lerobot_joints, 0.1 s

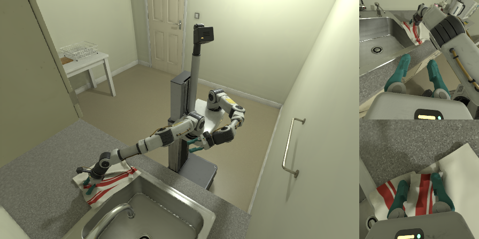R joints 96 75 -54 43 69 39 156, -227 -816 929, -28 -60 -75, -91 42 0, 49. L joints -32 84 103 59 143 -59 -56, 156 -418 1112, -72 -60 -35, -65 76 4, 36. Torso joints 621. Camera 415 -995 1837, -38 66 -65, 85 52 3
{"right_j1.pos": 95.5, "right_j2.pos": 75.3, "right_j3.pos": -54.1, "right_j4.pos": 43.3, "right_j5.pos": 69.5, "right_j6.pos": 38.5, "right_j7.pos": 156.0, "right_grip.pos": 67, "left_j1.pos": -32.4, "left_j2.pos": 84.3, "left_j3.pos": 103.1, "left_j4.pos": 58.7, "left_j5.pos": 143.4, "left_j6.pos": -58.7, "left_j7.pos": -56.1, "left_grip.pos": 50, "t1.pos": 620.6}

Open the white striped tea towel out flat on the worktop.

{"right_j1.pos": 94.5, "right_j2.pos": 71.5, "right_j3.pos": -54.2, "right_j4.pos": 46.9, "right_j5.pos": 69.0, "right_j6.pos": 39.8, "right_j7.pos": 154.1, "right_grip.pos": 68, "left_j1.pos": -32.3, "left_j2.pos": 84.3, "left_j3.pos": 103.1, "left_j4.pos": 58.9, "left_j5.pos": 143.4, "left_j6.pos": -58.7, "left_j7.pos": -56.1, "left_grip.pos": 50, "t1.pos": 620.6}
